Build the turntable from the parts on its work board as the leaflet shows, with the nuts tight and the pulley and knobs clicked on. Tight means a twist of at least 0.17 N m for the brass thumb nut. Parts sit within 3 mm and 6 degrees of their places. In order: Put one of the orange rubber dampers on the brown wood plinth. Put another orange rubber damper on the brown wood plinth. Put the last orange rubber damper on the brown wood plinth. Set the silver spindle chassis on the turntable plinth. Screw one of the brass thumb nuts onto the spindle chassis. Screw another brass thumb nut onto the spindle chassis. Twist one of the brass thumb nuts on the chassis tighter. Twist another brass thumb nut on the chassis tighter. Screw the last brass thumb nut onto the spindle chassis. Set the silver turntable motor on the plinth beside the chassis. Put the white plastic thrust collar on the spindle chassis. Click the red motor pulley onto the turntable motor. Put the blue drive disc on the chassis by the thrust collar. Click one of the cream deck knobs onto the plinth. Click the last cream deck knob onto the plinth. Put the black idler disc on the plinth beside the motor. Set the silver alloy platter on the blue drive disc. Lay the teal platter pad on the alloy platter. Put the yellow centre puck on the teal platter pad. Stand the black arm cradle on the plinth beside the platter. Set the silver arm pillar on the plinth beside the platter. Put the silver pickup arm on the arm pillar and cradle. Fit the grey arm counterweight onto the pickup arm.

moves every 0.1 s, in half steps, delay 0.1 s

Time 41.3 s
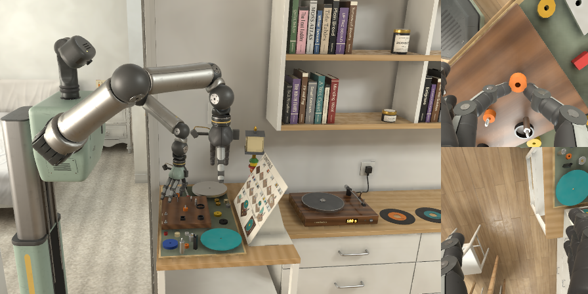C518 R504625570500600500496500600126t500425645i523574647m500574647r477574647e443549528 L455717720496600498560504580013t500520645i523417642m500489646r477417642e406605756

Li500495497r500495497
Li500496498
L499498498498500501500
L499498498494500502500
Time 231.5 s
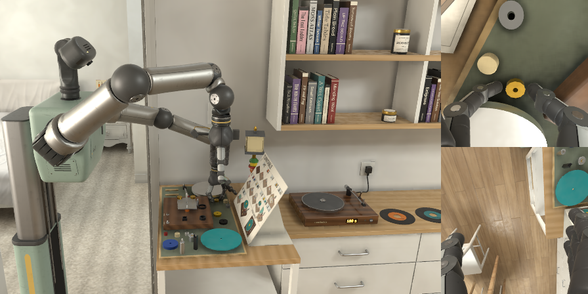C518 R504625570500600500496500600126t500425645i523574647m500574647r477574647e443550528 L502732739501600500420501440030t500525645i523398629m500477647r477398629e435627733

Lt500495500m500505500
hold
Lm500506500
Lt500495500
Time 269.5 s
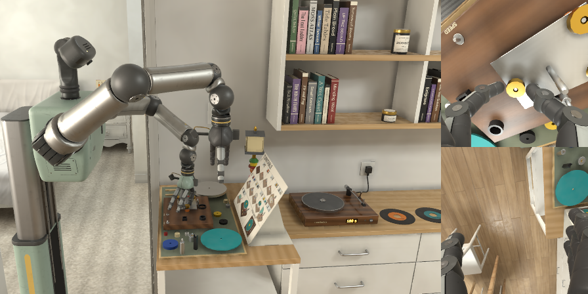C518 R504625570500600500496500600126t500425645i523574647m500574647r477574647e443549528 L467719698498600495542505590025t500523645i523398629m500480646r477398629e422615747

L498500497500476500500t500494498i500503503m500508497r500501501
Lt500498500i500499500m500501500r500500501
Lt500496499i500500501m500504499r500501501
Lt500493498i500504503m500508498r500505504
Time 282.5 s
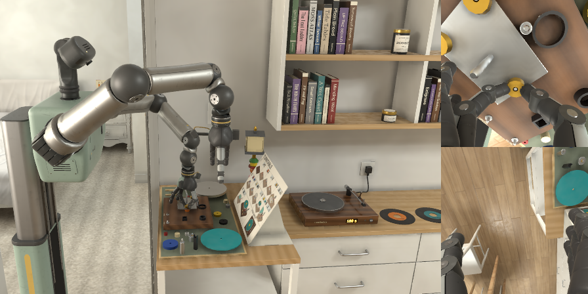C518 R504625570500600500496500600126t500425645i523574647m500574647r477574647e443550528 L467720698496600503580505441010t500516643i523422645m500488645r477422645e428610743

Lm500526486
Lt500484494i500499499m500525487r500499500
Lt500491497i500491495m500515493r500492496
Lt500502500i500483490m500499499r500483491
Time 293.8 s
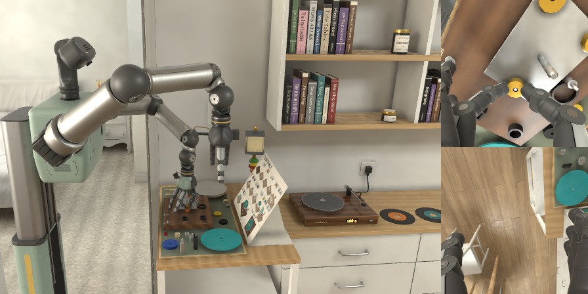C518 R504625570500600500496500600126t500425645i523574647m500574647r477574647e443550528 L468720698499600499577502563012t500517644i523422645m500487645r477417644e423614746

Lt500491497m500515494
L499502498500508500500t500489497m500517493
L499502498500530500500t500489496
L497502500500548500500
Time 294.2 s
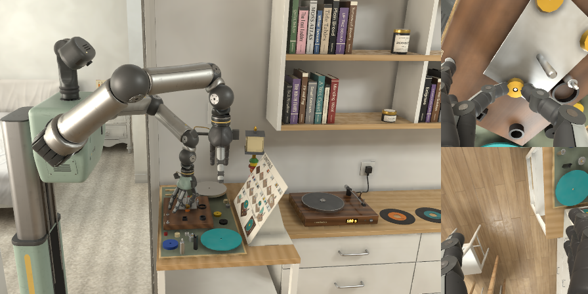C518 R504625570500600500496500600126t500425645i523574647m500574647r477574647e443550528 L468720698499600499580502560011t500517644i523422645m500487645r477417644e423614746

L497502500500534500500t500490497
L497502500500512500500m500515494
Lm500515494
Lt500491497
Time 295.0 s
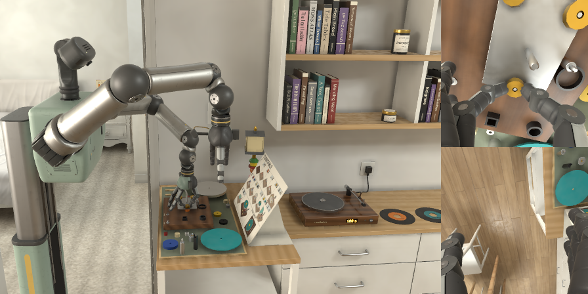C518 R504625570500600500496500600126t500425645i523574647m500574647r477574647e443550528 L468720698499600499596502529012t500517644i523422645m500486646r477417644e424614746

hold
L497504500500502500500m500511496
L499504498t500494498m500510496
Lt500496498m500508497r500494496
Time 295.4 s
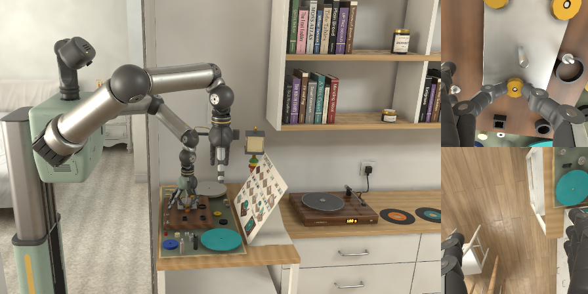C518 R504625570500600500496500600126t500425645i523574647m500574647r477574647e443550528 L468720698498600500598502519012t500517644i523422645m500486646r477417644e424613745

Lt500496499i500499499m500509497
L497502500500506500500t500494499
L497502500500530500500t500491497m500515494
L497502500500548500500t500489496m500519492e509490495
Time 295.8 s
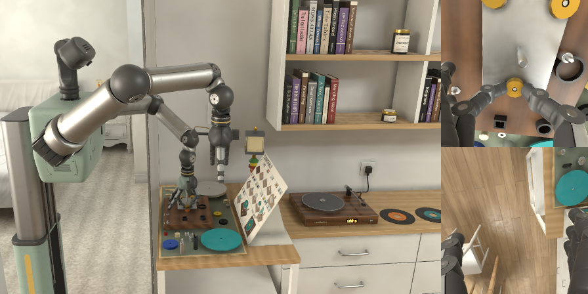C518 R504625570500600500496500600126t500425645i523574647m500574647r477574647e443550528 L468720698498600500599502515012t500517644i523422645m500486646r477415643e424613745

L497502500500534500500m500517493
L497502500500512500500t500490497i500501501m500515494
Lt500491497
Lt500491497m500514495
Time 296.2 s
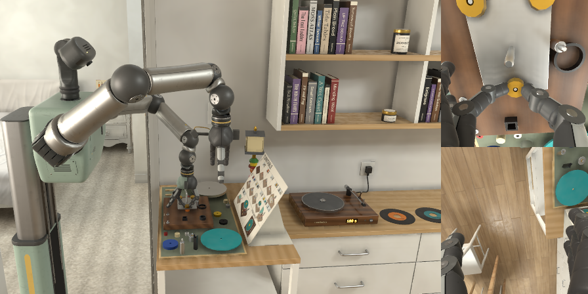C518 R504625570500600500496500600126t500425645i523574647m500574647r477574647e443550528 L467720698499600500600501495011t500517644i523421645m500487646r477415643e425612745

Lt500492497m500513495
Lm500512496
Lt500492498m500511496
L499502498501518502500m500511496
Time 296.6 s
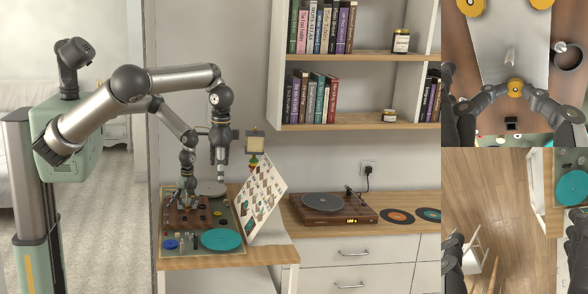C518 R504625570500600500496500600126t500425645i523574647m500574647r477574647e443550528 L467720698499600500600501495012t500517644i523422645m500487646r477415643e425612745

L499502498501544502500t500493498
L497502500500544500500
L498502501500524500500m500511496
Lt500494498m500509496r500496498
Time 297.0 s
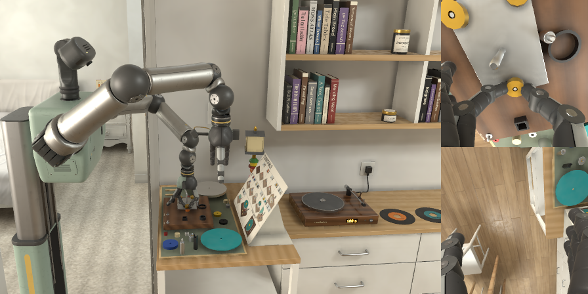C518 R504625570500600500496500600126t500425645i523574647m500574647r477574647e443550528 L468720698498600501596502473012t500517644i523422645m500487646r477415643e425612745

Lm500511496
hold
L497502500t500491497m500515495
L499502498500518500500t500490497m500515494
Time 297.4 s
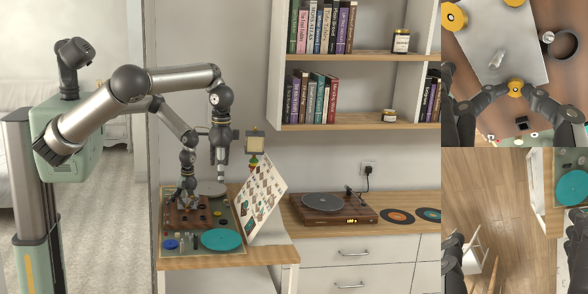C518 R504625570500600500496500600126t500425645i523574647m500574647r477574647e443550528 L468720698498600501596502472012t500517644i523422645m500486646r477412641e425611745

L497502500500544500500
L497502500500544500500t500491497m500514494r500501500
L497502500500522500500t500493497m500513495
L497502500500508500500t500494498m500511496r500502501
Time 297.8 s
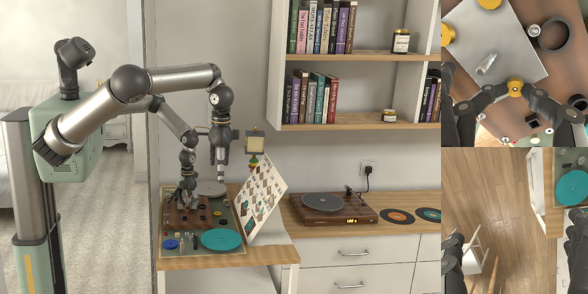C518 R504625570500600500496500600126t500425645i523574647m500574647r477574647e443550528 L467720698499600501587502450012t500517644i523422645m500487646r477413641e426611745

Lm500510496r500505502
Lt500492497m500512495r500505503
L497502500500512500500t500491497m500514494r500505502
L498502501500530500500r500504502
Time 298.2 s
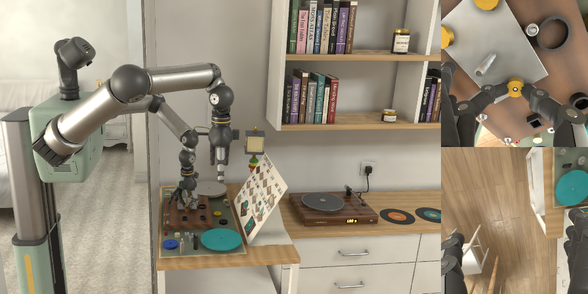C518 R504625570500600500496500600126t500425645i523574647m500574647r477574647e443550528 L467720698499600501585502448012t500517644i523422645m500487646r477417643e426611745

L498502501500530500500t500489496m500516493
Lt500488496m500518493r500503501
Lt500487496m500520492
Lm500519492
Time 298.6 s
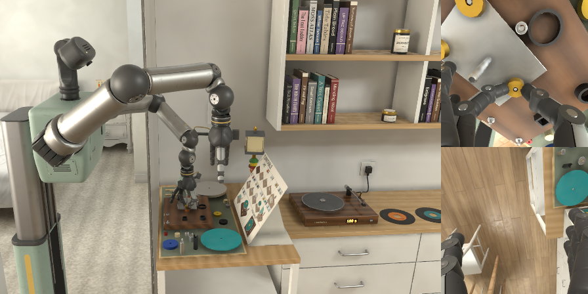C518 R504625570500600500496500600126t500425645i523574647m500574647r477574647e443550528 L467720698499600501576502436011t500517644i523422645m500487645r477421645e426611745

Lt500489496m500516493
L499504498t500491497m500514494
Lt500492497m500512495
Lt500494498i500499499m500510496r500498499
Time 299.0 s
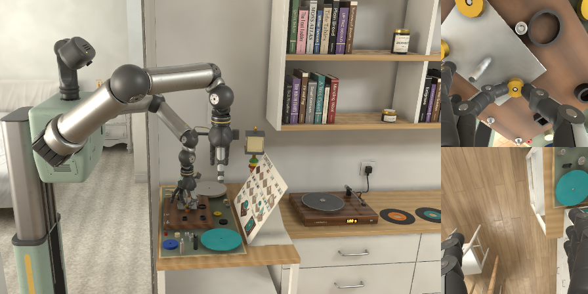C518 R504625570500600500496500600126t500425645i523574647m500574647r477574647e443550528 L468720698499600501577501436012t500517644i523422645m500487646r477422645e426611745

Lt500499500i500489494m500503499r500490495
Lt500506501i500481488m500494501r500481489
Lt500508501i500482489m500490501r500482489
Li500487491r500487491
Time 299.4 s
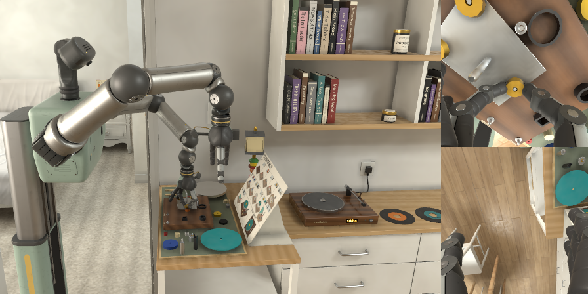C518 R504625570500600500496500600126t500425645i523574647m500574647r477574647e443550528 L468720698499600501577501436019t500520644i523410638m500483646r477409638e426611745

Li500491493r500491493
hold
hold
hold
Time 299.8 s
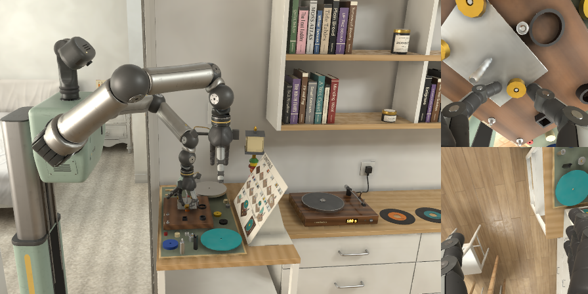C518 R504625570500600500496500600126t500425645i523574647m500574647r477574647e443550528 L467720698498600502576502435031t500525645i523398630m500476646r477398629e426611744

hold
L500498497501490502500
L500494497504474505500
L500496497502450503500
L499498498500428500500e502500499
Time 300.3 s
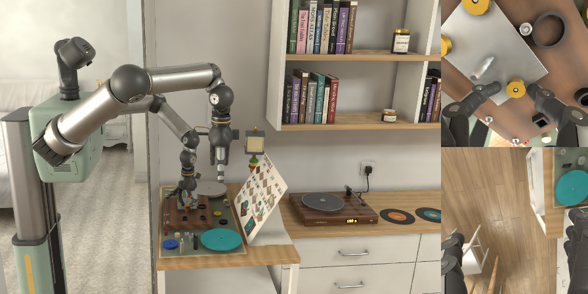C518 R504625570500600500496500600126t500425645i523574647m500574647r477574647e443550528 L468720698496600503582505443031t500525645i523398629m500476646r477397629e428611743

L497498500500418500500
L499498506502414499500
L499500511502414499500
L498502514503412500500
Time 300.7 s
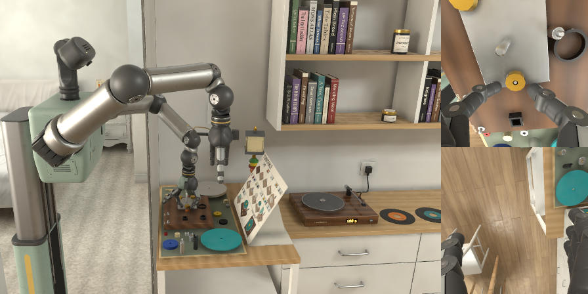C518 R504625569500600500497500600126t500425645i523574647m500574647r477574647e443550528 L468719696495600499600505495032t500526645i523398629m500476647r477397629e427612744

L497504505500414497500
L495506504502422496500
L494506502503450498500
L494504499
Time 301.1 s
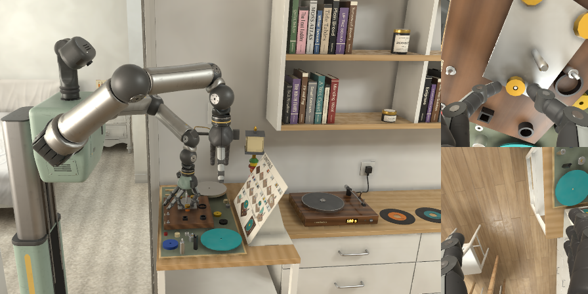C518 R504625570500600500496500600126t500425645i523574647m500574647r477574647e443550528 L468720698498600498584502555030t500525645i523398629m500476647r477397629e423614746

hold
L496504498498500501500
hold
Lt500499500m500502500
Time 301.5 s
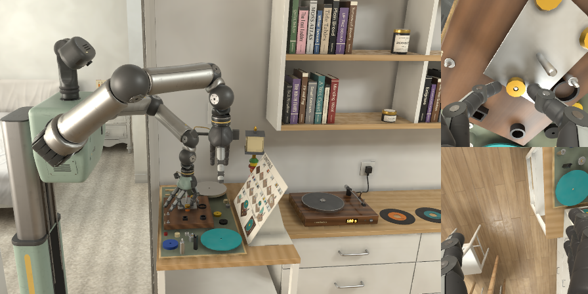C518 R504625570500600500496500600126t500425645i523574647m500574647r477574647e443550528 L468720698499600499579501561031t500525645i523398629m500476647r477397629e423615746

Lt500498500m500504499
L497502500498504501500t500493498i500504504m500511497r500503502
Lt500487496i500506505m500519493r500505505
L499504498t500482494i500506505m500525489r500506505
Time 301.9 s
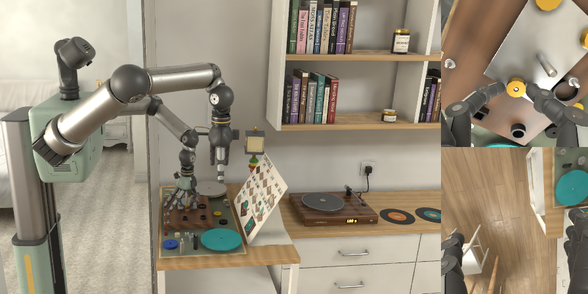C518 R504625570500600500496500600126t500425645i523574647m500574647r477574647e443550528 L468720698499600499580502560021t500522644i523399631m500483645r477399631e423615746

L499502496500500500500t500484494i500506505m500522490r500506505
Lt500485495i500506505r500506505
Li500507505m500519492r500507505
Lt500485495m500519492r500507505
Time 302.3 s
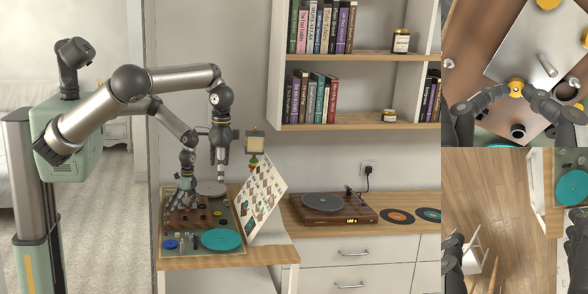C518 R504625570500600500496500600126t500425645i523574647m500574647r477574647e443550528 L468720698499600499579501561011t500517643i523406637m500488643r477406636e423615746

Lm500520491
Lt500484494i500504502r500504503
L496502498i500504503m500521490
Li500505503m500521490r500501500
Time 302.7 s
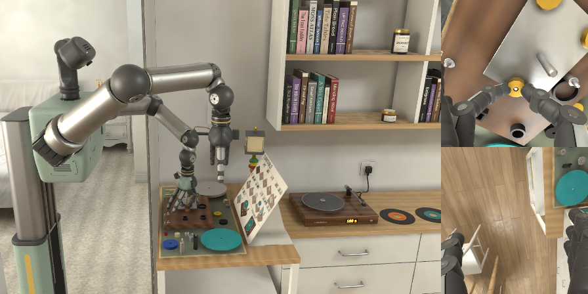C518 R504625570500600500496500600126t500425645i523574647m500574647r477574647e443550528 L468720698499600499579502561011t500517643i523413641m500488644r477412641e423615746

Lr500499499
Li500500499
Lt500484494i500500499
L498502497500510500500i500502501
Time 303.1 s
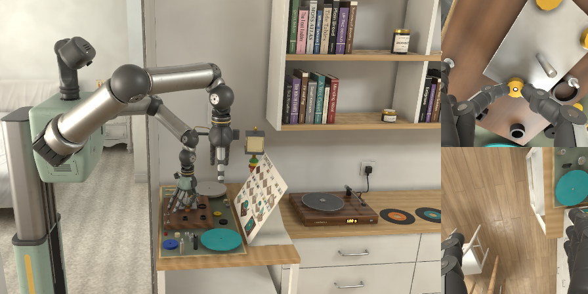C518 R504625570500600500496500600126t500425645i523574647m500574647r477574647e443550528 L468720698499600499579501561011t500517643i523416642m500488644r477416643e423615746

L497502500500532500500i500505503
L497504500501548502500i500505503
L496504498501536502500i500503501m500523489e512494493
L494504502501516502500
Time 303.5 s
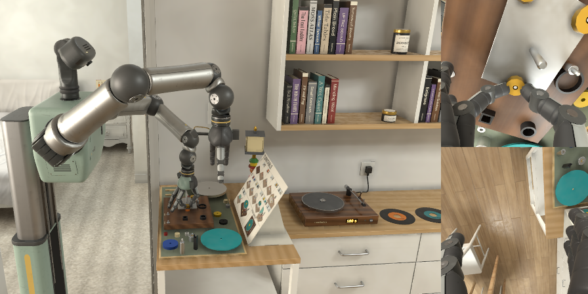C518 R504625570500600500497500600126t500425645i523574647m500574647r477574647e443550528 L468720697499600499591501542009t500516643i523420645m500488644r477416643e423615746

Lt500485494m500521490
Lt500486495i500501500m500519491
Lt500488496m500517492
Lm500516493
